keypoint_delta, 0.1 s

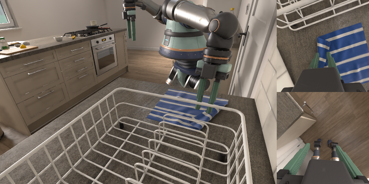R -46 143 952, 0 100 0, -30 0 95, 80. L 185 276 401, -12 98 -13, -75 0 66, 22. Camera 1236, -3 47 88, 100 5 0

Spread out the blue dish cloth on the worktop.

R500500500 L536499534505501494512500504
